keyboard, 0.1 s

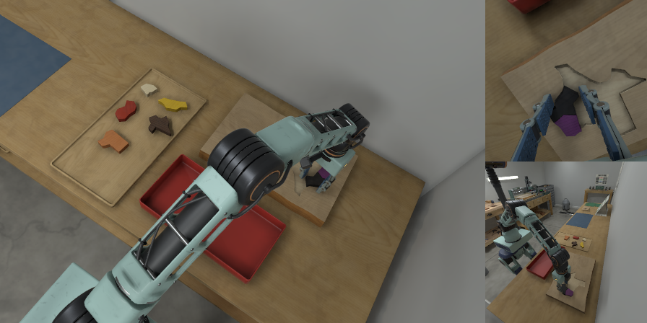R 320 963 484, 1 100 0, -71 0 70, 51. Base. Camera 1015, 11 87 48, 99 -12 0

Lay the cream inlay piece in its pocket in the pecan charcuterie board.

> r10
